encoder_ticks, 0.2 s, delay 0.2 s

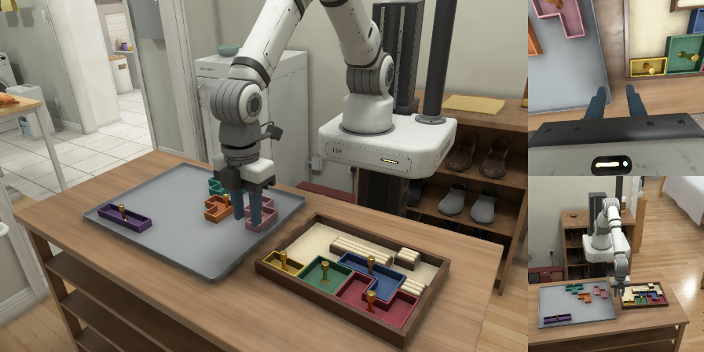R joints 0 40 90 0 50 3, 654 2 979, 0 0 -100, 6 100 0, 32. Torso joints 555. Base. Camera 1131 409 1378, -71 -54 -45, -58 81 -6
2047,2498,3073,2051,2617,2087,32,555,0,0,2048

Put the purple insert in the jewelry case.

2152,2524,3024,2047,2642,1968,32,555,0,0,2048
